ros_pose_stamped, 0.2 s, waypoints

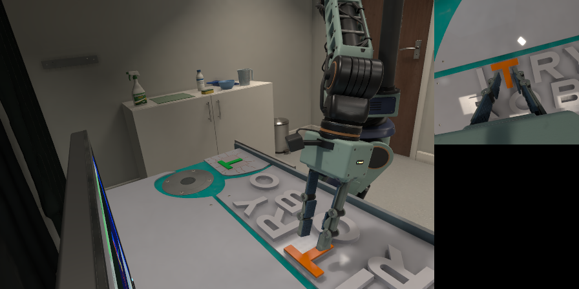R 155 702 61, 20 19 -96, 71 -70 1, 34. Camera 176 1119 398, 32 -88 -34, -95 -30 -12
pose: {position: {x: 0.1554, y: 0.7017, z: 0.0606}, orientation: {x: -0.913, y: -0.384, z: -0.130, w: 0.051}}
gripper: {position: 0.0340}

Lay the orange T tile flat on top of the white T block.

pose: {position: {x: 0.1490, y: 0.6822, z: 0.1007}, orientation: {x: -0.913, y: -0.383, z: -0.130, w: 0.051}}
gripper: {position: 0.0740}
